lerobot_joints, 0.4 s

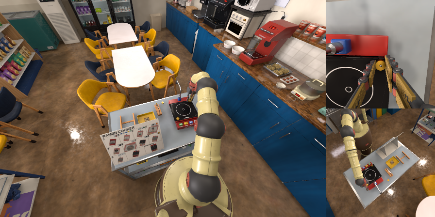R joints 28 54 23 50 1 52 153, 717 -356 97, 1 0 -100, -2 -100 0, 24. Torso joints 381. Base. Head -19 53. Camera 54 161 1015, 56 -19 -80, -33 -95 0
{"j1.pos": 27.6, "j2.pos": 54.5, "j3.pos": 23.2, "j4.pos": 49.8, "j5.pos": 0.5, "j6.pos": 51.7, "j7.pos": 153.4, "grip.pos": 18, "t1.pos": 381.0, "forward.pos": 0.0, "left.pos": 0.0, "turn_left.pos": 0.0, "pan.pos": -19.0, "tilt.pos": 52.9}

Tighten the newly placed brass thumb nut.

{"j1.pos": 27.7, "j2.pos": 54.3, "j3.pos": 23.2, "j4.pos": 50.1, "j5.pos": 0.5, "j6.pos": 51.7, "j7.pos": 165.9, "grip.pos": 11, "t1.pos": 381.1, "forward.pos": -0.1, "left.pos": -0.1, "turn_left.pos": 0.0, "pan.pos": -19.0, "tilt.pos": 52.9}
